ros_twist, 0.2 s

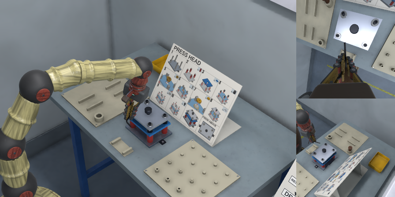R 544 -106 164, -3 23 -97, 15 -96 -23, 5. Base. Camera -514 -1050 1470, 59 47 -65, 62 -79 -1

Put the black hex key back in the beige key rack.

twist: {linear: {x: -0.069, y: 0.056, z: -0.085}, angular: {x: -0.63, y: -0.20, z: 1.06}}
gripper: {position: 0.000}
cmd_vel: {linear: {x: 0.000, y: 0.000}, angular: {z: 0.00}}
